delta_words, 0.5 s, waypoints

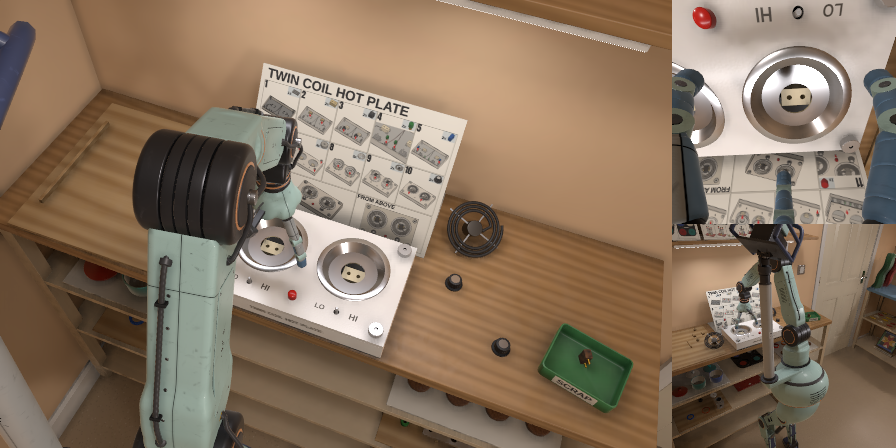R -70 909 658, 0 100 3, -60 -2 80, 142, tips 0 -84 146, 72 42 146, -72 42 146. Base. Camera 1030, 4 80 60, 100 -5 0

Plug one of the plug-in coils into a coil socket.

R right 112 up 4 near 47 tipaway 8 cw 22 tipleft 4t500501501i500500501m501500500 B500500500
